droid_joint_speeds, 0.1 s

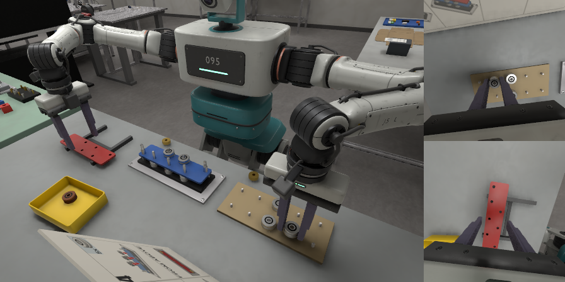R joints 116 59 -109 104 -77 90 -46, 446 -308 56, 0 -1 -100, -100 2 0, 72. L joints 109 70 -102 110 98 -94 -141, 410 350 36, -1 0 -100, -1 -100 0, 31. Torso joints 265. Base. Camera 741 391 492, -66 -46 -60, -54 84 -5

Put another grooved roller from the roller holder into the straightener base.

[0.00, 0.00, 0.00, 0.00, 0.00, 0.00, 0.00, 0.44, 0.54, -0.25, -0.08, -0.10, 0.39, -0.29, 0.17, 1.00, 0.000, 0.000, 0.000, 0.00]
